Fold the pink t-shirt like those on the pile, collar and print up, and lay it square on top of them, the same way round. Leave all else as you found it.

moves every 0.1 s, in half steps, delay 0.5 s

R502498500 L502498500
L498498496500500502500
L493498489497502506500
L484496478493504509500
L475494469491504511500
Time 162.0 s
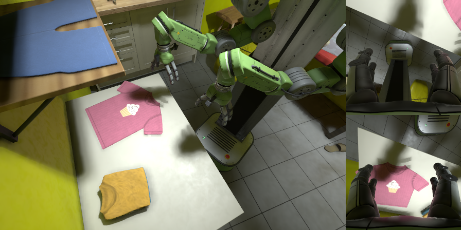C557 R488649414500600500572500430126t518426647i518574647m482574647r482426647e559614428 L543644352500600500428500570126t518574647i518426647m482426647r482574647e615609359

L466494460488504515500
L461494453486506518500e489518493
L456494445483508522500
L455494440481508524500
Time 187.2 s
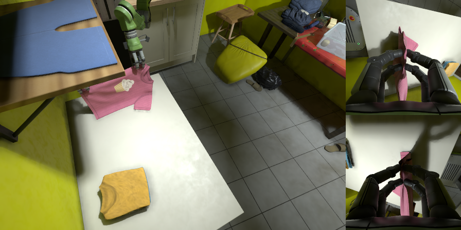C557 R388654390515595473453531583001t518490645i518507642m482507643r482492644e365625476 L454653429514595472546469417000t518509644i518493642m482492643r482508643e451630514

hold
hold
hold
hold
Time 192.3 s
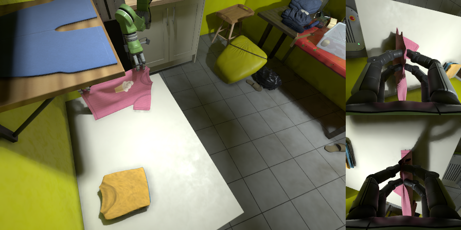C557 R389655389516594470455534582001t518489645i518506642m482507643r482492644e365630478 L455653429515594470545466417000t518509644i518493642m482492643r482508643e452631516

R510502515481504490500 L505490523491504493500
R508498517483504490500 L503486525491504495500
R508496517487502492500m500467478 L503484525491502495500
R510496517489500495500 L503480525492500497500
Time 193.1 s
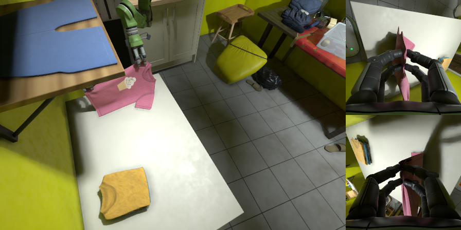C557 R392656394525581448465558573001t518489645i518506642m482507643r482492644e361636496 L456650437520588457538453421000t518509644i518493642m482492643r482508643e453634530

hold
hold
hold
hold
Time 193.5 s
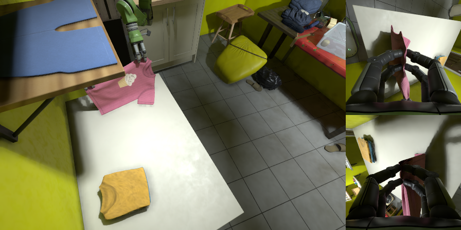C557 R393655395527579444466562571001t518489645i518506642m482507643r482491644e360637499 L456648439521587455538450422000t518509644i518493642m482492643r482508643e454634532

hold
hold
hold
hold
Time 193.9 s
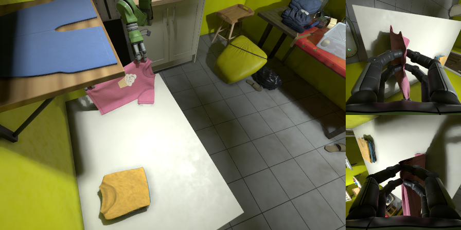C557 R393655395527579444466562571001t518489645i518506642m482507643r482491644e360637499 L456647439521586455537450422000t518509644i518493642m482492643r482508643e454634532

hold
hold
hold
hold
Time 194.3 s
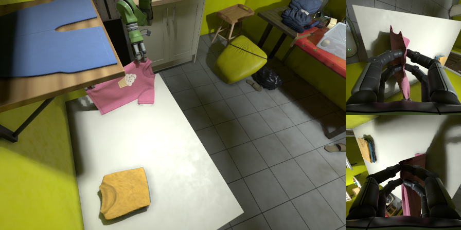C557 R393655395527579444466562571001t518489645i518506642m482507643r482491644e360637499 L456647439521587455537450422000t518509644i518493642m482492643r482508643e454634532

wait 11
R502500502 L504492504
R504500500 L505484505498500500500
R510500501502500500500 L505474507
R514502502502500502500 L503466506496500498500
R516502502502500502500 L501460506496500498500
R518502504504500502500 L499458508496500498500
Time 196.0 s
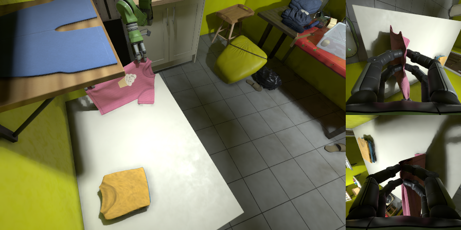C557 R393655395527579444466562571001t518489645i518506642m482507643r482491644e360637499 L456647439521587455537450422000t518509644i518493642m482492643r482508643e454634532

R498498502500500500500 L500500502500500500500
hold
hold
hold
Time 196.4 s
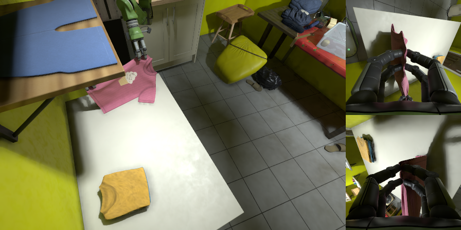C557 R395655395526579445466561572001t518489645i518506642m482507643r482491644e360637497 L457642440522585453537448423000t518509644i518493642m482492643r482508643e454633532

hold
hold
hold
hold
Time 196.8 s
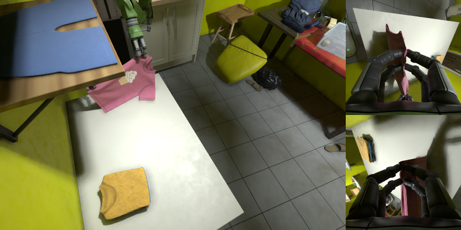C557 R395655395526579445466561572001t518489645i518506642m482507643r482491644e360637497 L457642440522586453537448423000t518509644i518493642m482492643r482508643e454633531

hold
hold
hold
hold
hold
hold
hold
hold
R500500500
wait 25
L498492502
L492482501498500500500
L486472500496500498500
L482464500496500498500
L478456499496500498500
L478452501494500497500
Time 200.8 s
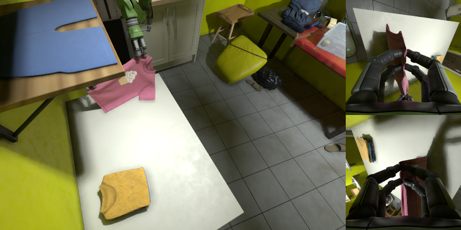C557 R395655395526579445466561572001t518489645i518506642m482507643r482491644e360637497 L457642440522586453537448423000t518509644i518493642m482492643r482508643e454633531

L477452503494500497500
L477452505494500499500
L477456503496500500500
L480460502
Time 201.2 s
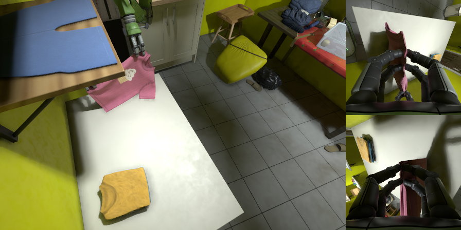C557 R395655395526579445466561572001t518489645i518506642m482507643r482491644e360637497 L454636440523584451536446424000t518509644i518493642m482492643r482508643e453630529

R500500502 L486470500498500498500
L490478499
L496488500498500500500
hold
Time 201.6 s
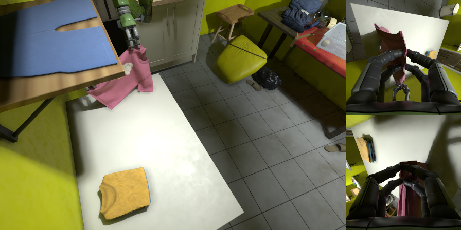C557 R395655395526579445466561572001t518489645i518506642m482507643r482491644e360637497 L449626440525582448536443426000t518509644i518493642m482492643r482508643e452625526

hold
hold
hold
hold
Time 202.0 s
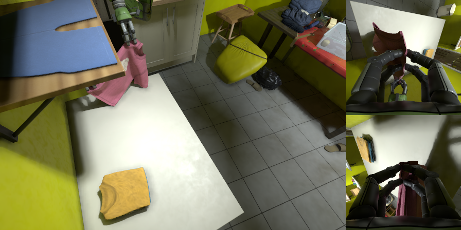C557 R395655395526579445466561572001t518489645i518506642m482507643r482491644e360637497 L446621439526581448535442427000t518509644i518493642m482492643r482508643e451622524

hold
hold
hold
hold
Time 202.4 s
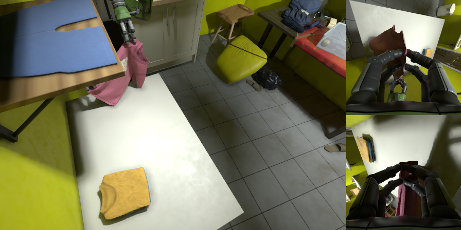C557 R395655395526579445466561572001t518489645i518506642m482507643r482491644e360637497 L446621439525581447535441427000t518509644i518493642m482492643r482509643e451622524

hold
hold
hold
hold
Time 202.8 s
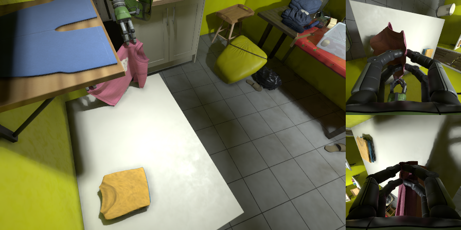C557 R395655395526579445466561572001t518489645i518506642m482507643r482491644e360637497 L446621439525581447535441427000t518509644i518493642m482492643r482509643e451622524

hold
hold
hold
hold
